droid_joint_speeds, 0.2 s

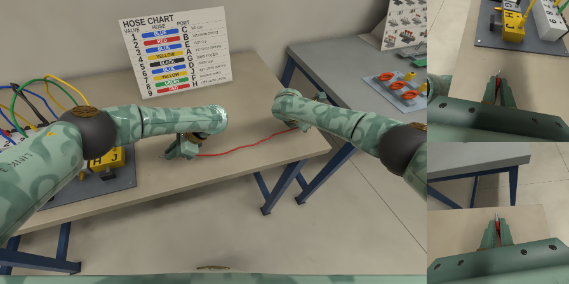R joints 67 24 -87 57 58 -95 -40, 612 -339 40, 33 -61 -72, -89 -45 -2, 11. L joints 73 1 -105 58 114 -136 30, 471 143 44, -6 68 -73, 99 11 2, 11. Torso joints 414. Base. Head 0 53. Camera 116 -1 583, 60 0 -80, 0 -100 0

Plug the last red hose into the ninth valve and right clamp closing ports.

[0.10, 0.58, 0.06, 0.93, 0.28, 0.16, 0.02, 1.00, 0.36, 0.40, 0.06, 1.01, 0.37, 0.08, 0.69, 1.00, 0.004, 0.000, 0.000, 0.00, 0.00, 0.00]
